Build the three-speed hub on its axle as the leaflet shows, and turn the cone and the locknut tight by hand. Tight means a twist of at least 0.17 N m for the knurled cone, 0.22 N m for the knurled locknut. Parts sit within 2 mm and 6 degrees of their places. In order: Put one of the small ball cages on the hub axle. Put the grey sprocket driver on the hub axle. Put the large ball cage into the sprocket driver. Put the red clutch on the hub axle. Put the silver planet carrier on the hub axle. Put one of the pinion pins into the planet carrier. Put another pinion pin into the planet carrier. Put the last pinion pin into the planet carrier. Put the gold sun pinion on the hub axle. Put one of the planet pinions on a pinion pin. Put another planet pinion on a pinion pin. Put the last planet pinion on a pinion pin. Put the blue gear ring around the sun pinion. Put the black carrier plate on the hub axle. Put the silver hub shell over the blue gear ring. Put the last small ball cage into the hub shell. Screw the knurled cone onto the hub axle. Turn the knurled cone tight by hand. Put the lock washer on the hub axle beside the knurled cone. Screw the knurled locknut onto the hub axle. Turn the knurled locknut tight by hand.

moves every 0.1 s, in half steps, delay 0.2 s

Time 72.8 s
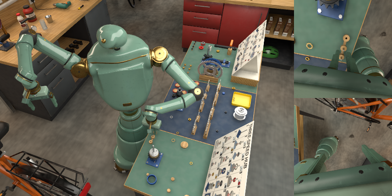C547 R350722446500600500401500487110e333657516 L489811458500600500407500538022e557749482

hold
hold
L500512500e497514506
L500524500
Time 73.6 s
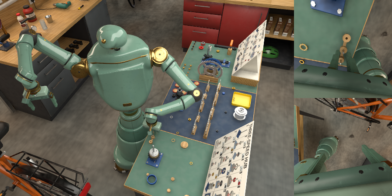C547 R350722446500600500401500487110e333657516 L489818458500600501407500538022e556753484

hold
hold
L500500500500500500478
hold
hold
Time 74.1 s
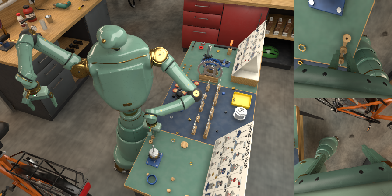C547 R350722446500600500401500487110e333657516 L489818458500600500407500538020e556753485

hold
L500490500
L500472500
L500464500
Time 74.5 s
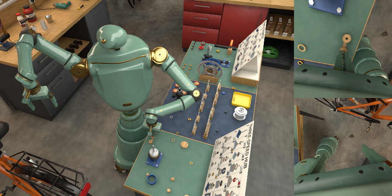C547 R350722446500600500401500487110e333657516 L489818458500600501407500538005e556753484

L500468500
L500478502
hold
L500498500
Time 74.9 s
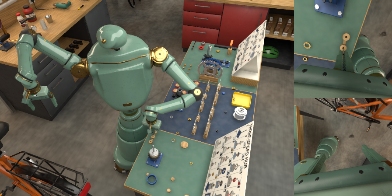C547 R350722446500600500401500487110e333657516 L489811458500600500407500538005e557749483

hold
hold
L499486492500496500500
L500468480500492500500
L499454464500486500500
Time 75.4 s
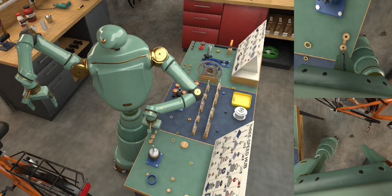C547 R350722446500600500401500487110e333657516 L489809458500600500407500537005e557748482

L496442449500478500500
L497434440500474500500
L498430436500472500500
L498430436500472500500
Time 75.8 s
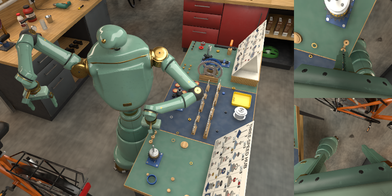C547 R350722446500600500401500487110e333657516 L489797447500600500402500522005e555740475

L498430434500472500500
L497432438500472500500
L499438444498474500500
L498456450498480500500
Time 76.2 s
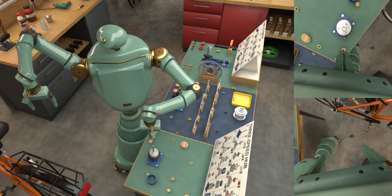C547 R350722446500600500401500487110e333657516 L488782432500600501400500500005e551729468

L497478460500484500500
L500512476500490500500
L501544490498496500500
L500566498498498500500
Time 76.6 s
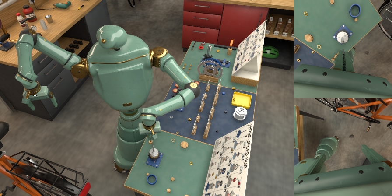C547 R350722446500600500401500487110e333657516 L488777424500600501401500488005e547725465

L500572500
L500560502
L500542502
L500522500
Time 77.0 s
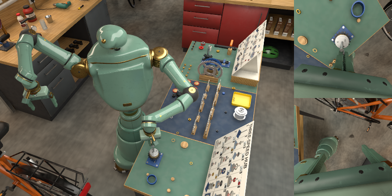C547 R350722446500600500401500487110e333657516 L488792423500600500401500487005e546734466

hold
hold
hold
L500504502
L500510500
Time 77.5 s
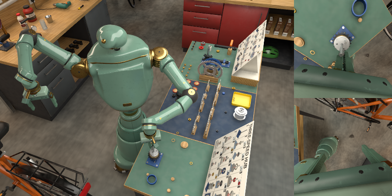C547 R350722446500600500401500487110e333657516 L488795423500600500401500487005e545736467

L500516500
L500516500
hold
hold
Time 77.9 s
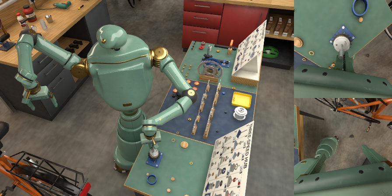C547 R350722446500600500401500487110e333657516 L488798423500600500401500487005e545738467

hold
L500502502
L502504502
hold
hold
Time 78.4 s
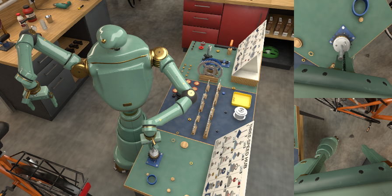C547 R350722446500600500401500487110e333657516 L487798423500600500401500487005e545738467

L500502502502500500515
L500502502502500500511
hold
L500500500
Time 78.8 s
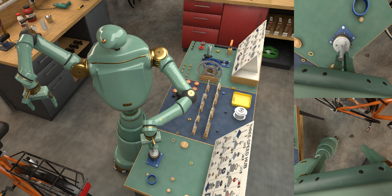C547 R350722446500600500401500487110e333657516 L488799423500600501401500487020e545739467

L500494500
L502472500
L502450500
L500434500
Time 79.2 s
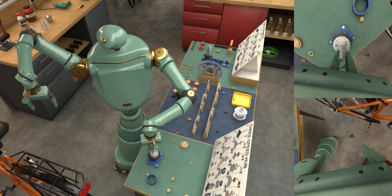C547 R350722446500600500401500487110e333657516 L488798423500600501401500487016e545737467

L500428504
L501440512500496498500
L504464522500492498506
L505496535500488500500
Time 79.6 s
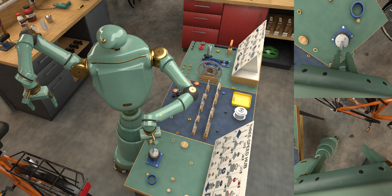C547 R350722446500600500401500487110e333657516 L488783424500600500401500487016e547728466

L506526547502482500500
L509546561502478500500
L510556571500476500500e531538535
L510562575500474500500
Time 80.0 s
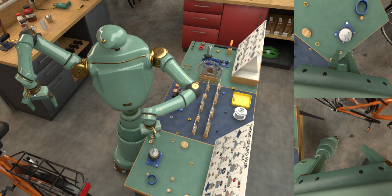C547 R350722446500600500401500487110e333657516 L489785432500600500403500475022e553729470

L509564577500472500500
L509564579500472500500
L509560577502474500500
L508552569502476500500
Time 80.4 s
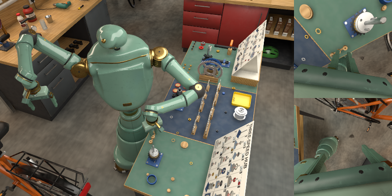C547 R350722446500600500401500487110e333657516 L491799449500600500410500455022e559738478

L507544557500480500500
L505534541500486500500
L502524524500492500500
L501512510
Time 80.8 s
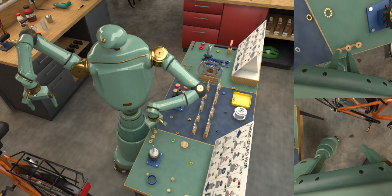C547 R350722446500600500401500487110e333657516 L493810463500600500419500441022e562744484

hold
L500500500
hold
hold
hold
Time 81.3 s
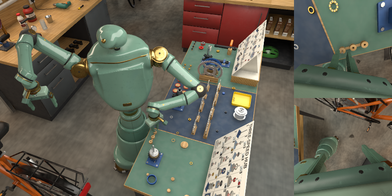C547 R350722446500600500401500487110e333657516 L493812465500600500421500439022e562745485

L502512500
L504524500
L502526500
L500520500
L500512500
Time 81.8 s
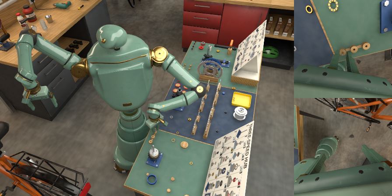C547 R350722446500600500401500487110e333657516 L494817465500600500421500439022e561747486

hold
hold
hold
L500500500500500500478
hold
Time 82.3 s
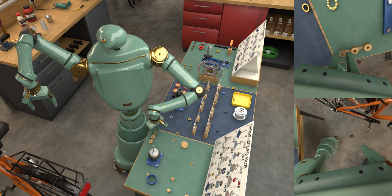C547 R350722446500600500401500487110e333657516 L494818465500600500421500439022e561748487

hold
hold
L500490500
L502472500
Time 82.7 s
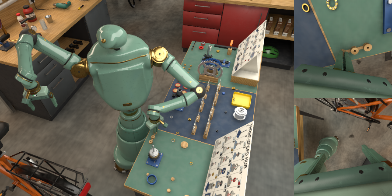C547 R350722446500600500401500487110e333657516 L494818465500600500421500439005e561748487

L502464500
L500470500
L498480500
L500490500
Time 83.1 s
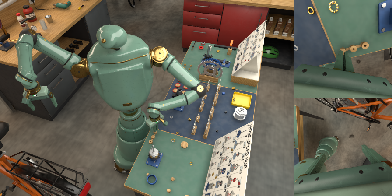C547 R350722446500600500401500487110e333657516 L494812465500600500421500439005e562745486

hold
L500500502
hold
hold
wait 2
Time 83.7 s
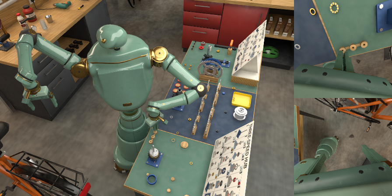C547 R350722446500600500401500487110e333657516 L494811465500600500421500439005e562744485

hold
L499486490500496500500
L500470474500492500500
L502452452500484500500
L504440432500478500500
L505432422500476500500
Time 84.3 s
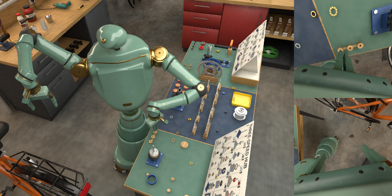C547 R350722446500600500401500487110e333657516 L494805459500600500425500434005e562740482

L505428418500474500500
L503426418500472500500
L503428418500472500500
L503430418500474500500
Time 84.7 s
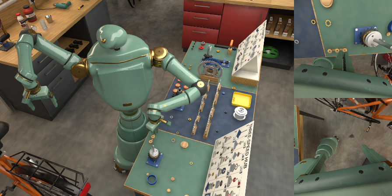C547 R350722446500600500401500487110e333657516 L495789441500600501440500420005e559729475

L505434422498476500500
L504446432498478500500
L503464446498482500500
L501504466498488500500
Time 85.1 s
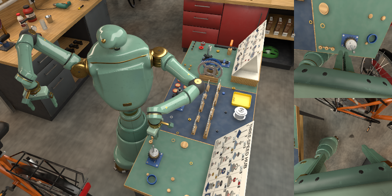C547 R350722446500600500401500487110e333657516 L495775424499600501456500410005e553720468

L501544484498494500500
L503574494
L502586498500500500500
L500574502
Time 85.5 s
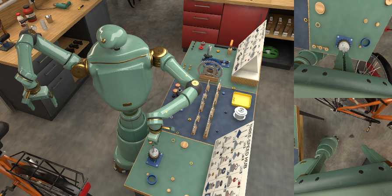C547 R350722446500600500401500487110e333657516 L496782419500600500462500408005e550725467

L500552502
L500528502
hold
hold
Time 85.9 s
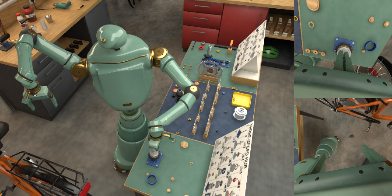C547 R350722446500600500401500487110e333657516 L496795418500600500462500408005e549732467

hold
L502504502
L502510502
L500514502
L498514500
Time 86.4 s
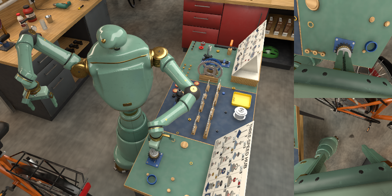C547 R350722446500600500401500487110e333657516 L496796419499600500462500408005e549733468

L500510500
hold
hold
hold
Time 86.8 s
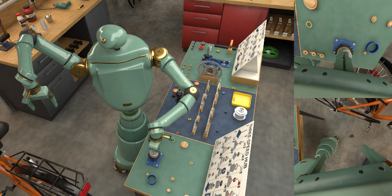C547 R350722446500600500401500487110e333657516 L496798419500600500462500408005e548734468

L500500500
L500502500
L498502500
hold
L500502500
hold
L500502500500500500514
L500502500500500500511
L500496500
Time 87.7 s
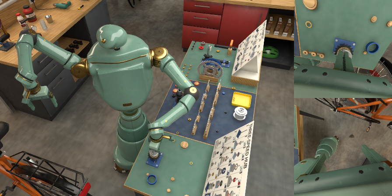C547 R350722446500600500401500487110e333657516 L496798419500600500462500408010e548734468

L500470500
L502442502
L502428502
L504426502500500500518
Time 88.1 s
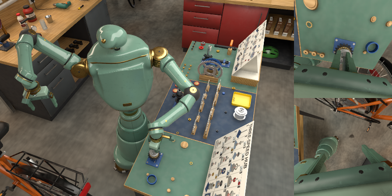C547 R350722446500600500401500487110e333657516 L496794418499600500462500408016e549730467

L513440511500502500500
L528462525500506500500
L545492540502512500500
L556518553502514500500
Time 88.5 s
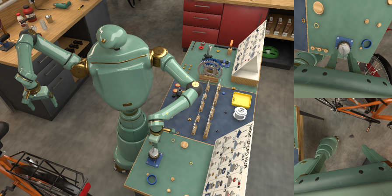C547 R350722446500600500401500487110e333657516 L498780420500600500460499408034e554723469

L565534564500516500500
L568542572500518500500
L568548576502518498500
L564552574502516498500
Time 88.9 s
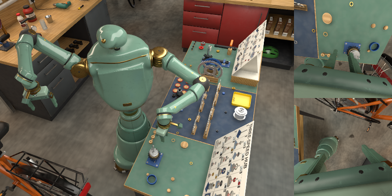C547 R350722446500600500401500487110e333657516 L511785433499600499450499413034e567727483

L560552573500516500500
L560550577500516500500
L559548581502516500500
L559544583502516500500
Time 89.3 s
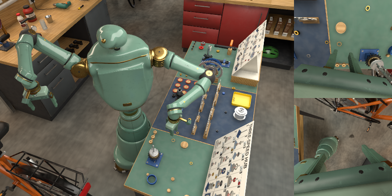C547 R350722446500600500401500487110e332657516 L525796449500600500439499421034e577730502

L557542585500516500500
L555540585500514500500
L553540587500514500500
L551540589500514500500
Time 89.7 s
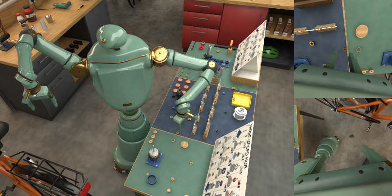C547 R350722446500600500401500487110e332657516 L538806468500600500430500429034e583726522

L545536582500514500500
L538530570500512500500
L526524546
L514518525500504500500
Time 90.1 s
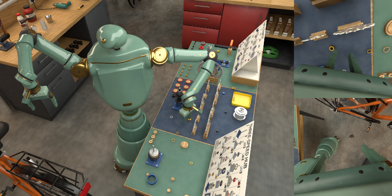C547 R350722446500600500401500487110e333657516 L549815486499600500422500437034e584718536

L505510510
hold
hold
L502510500
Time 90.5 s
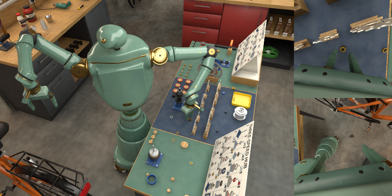C547 R350722446500600500401500487110e333657516 L552818491499600500421499439034e584717538

L504520500
L502520500
L500516500
L500510502
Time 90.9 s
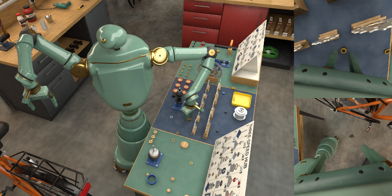C547 R350722446500600500401500487110e333657516 L552821491499600500421500439034e584719536

hold
hold
L500498500
L500498500500500498476
